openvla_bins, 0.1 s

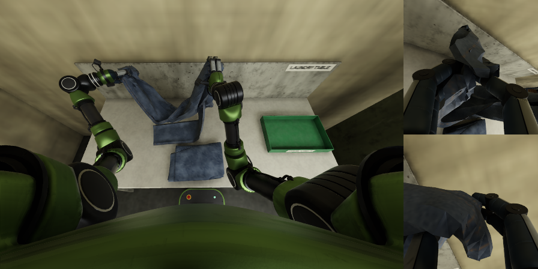R 38 -304 576, -14 -92 36, 20 -38 -90, 0, tips 0 -6 141, 12 10 145, -12 10 145. L -390 -314 717, 44 -43 79, 80 -22 -56, 0, tips 0 7 141, 12 -10 145, -12 -9 145. Base. Head 0 63. Camera 984, 0 -45 -89

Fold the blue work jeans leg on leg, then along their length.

131 124 124 132 135 125 1 128 128 128 128 128 128 128 128 128 126 138 143 120 127 126 0 128 128 128 128 128 128 128 128 128 128 128 128 128 128
